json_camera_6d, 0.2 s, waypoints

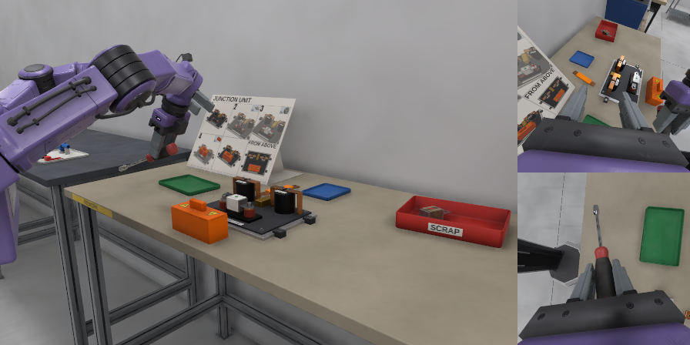R -263 -58 1126, -38 80 46, 51 -23 83, 33. L -165 -191 1252, 73 64 -25, -49 23 -84, 58. Base. Camera 381, -2 -97 -25
{"right": {"position": [-0.263, -0.058, 1.126], "rotation": [-0.770, -0.553, 0.319, 0.510, -0.231, 0.829], "gripper": 0.033}, "left": {"position": [-0.165, -0.191, 1.252], "rotation": [0.476, -0.734, -0.484, -0.495, 0.231, -0.838], "gripper": 0.058}, "base": [0.000, 0.000, 0.000]}

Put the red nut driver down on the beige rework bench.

{"right": {"position": [-0.287, -0.005, 1.160], "rotation": [-0.618, -0.708, 0.343, 0.645, -0.206, 0.736], "gripper": 0.023}, "left": {"position": [-0.165, -0.191, 1.253], "rotation": [0.477, -0.734, -0.484, -0.495, 0.231, -0.838], "gripper": 0.058}, "base": [0.000, 0.000, 0.000]}
